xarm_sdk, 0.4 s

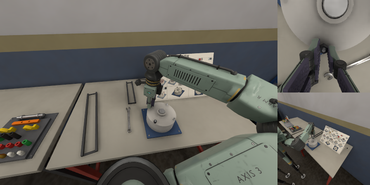R 566 -119 95, 0 1 -100, -84 54 1, 12. Base. Head -8 42. Camera 239 -11 489, 73 -10 -67, -14 -99 0
arm.set_servo_cartesian([566.3, -119.3, 94.7, 179.7, 0.4, -122.8])
arm.set_gripper_position(87)
base.move(0.0, 0.0, 0.0)
head.move(-8.0, 42.1)

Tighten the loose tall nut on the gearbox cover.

arm.set_servo_cartesian([563.5, -120.8, 95.8, 179.8, -0.1, -91.4])
arm.set_gripper_position(195)
base.move(0.0, 0.1, 0.0)
